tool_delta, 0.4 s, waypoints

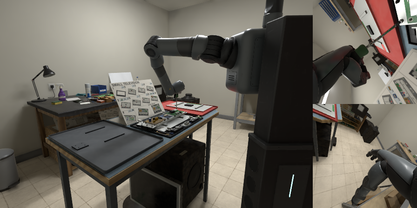R 982 187 1139, 0 100 0, -20 0 98, 96, tips 17 -26 116, 31 121 114, 6 122 115, -20 122 111. L 112 192 1328, -60 14 79, -80 -14 -58, 0, tips 23 -35 94, 25 -43 67, 6 -40 67, -13 -37 59. Base. Camera 370, 0 22 98, 100 1 0

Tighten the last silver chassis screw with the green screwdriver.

R500501500t500497498i500500501r500500500 L501473494543493506500t500499500i500498497m500502493r500497500 B500500500
